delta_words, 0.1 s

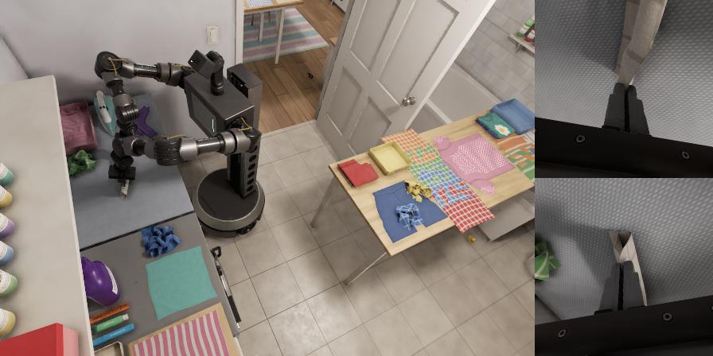R -613 1302 999, -25 97 -3, 96 25 13, 2. L -586 1301 803, -25 97 -3, 96 26 14, 2. Base. Camera 2238, 8 83 56, 100 -9 0

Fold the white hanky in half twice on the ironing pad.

R right 17 down 15 away 2 tipleft 1 open 1 L right 17 down 15 away 2 tipleft 1 open 1 B500500500
